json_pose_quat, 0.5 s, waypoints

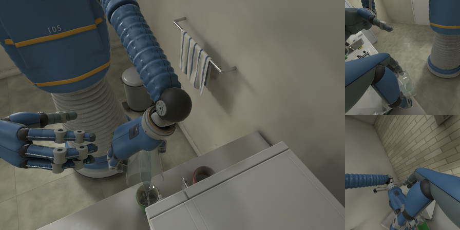R 742 -21 367, -1 93 -36, 90 17 39, 154, tips 26 -17 196, 37 167 199, 7 168 200, -22 168 194. L 780 134 179, -5 18 -98, 33 93 16, 98, tips 28 -11 198, 37 -134 200, 7 -136 199, -22 -138 193. Camera 1185 45 882, -56 28 -78, 44 90 0
{"right": {"position": [0.742, -0.021, 0.367], "rotation": [0.307, -0.439, -0.699, -0.473], "gripper": 0.154, "thumb": [0.026, -0.017, 0.196], "index": [0.037, 0.167, 0.199], "middle": [0.007, 0.168, 0.200], "ring": [-0.022, 0.168, 0.194]}, "left": {"position": [0.780, 0.134, 0.179], "rotation": [0.039, -0.164, -0.982, -0.086], "gripper": 0.098, "thumb": [0.028, -0.011, 0.198], "index": [0.037, -0.134, 0.200], "middle": [0.007, -0.136, 0.199], "ring": [-0.022, -0.138, 0.193]}}

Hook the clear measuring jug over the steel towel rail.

{"right": {"position": [0.742, -0.020, 0.367], "rotation": [0.306, -0.439, -0.700, -0.473]}, "left": {"position": [0.775, 0.137, 0.165], "rotation": [-0.028, -0.159, -0.984, -0.071], "gripper": 0.083, "thumb": [0.028, -0.045, 0.195], "index": [0.037, -0.116, 0.199], "middle": [0.007, -0.126, 0.198], "ring": [-0.022, -0.135, 0.193]}}
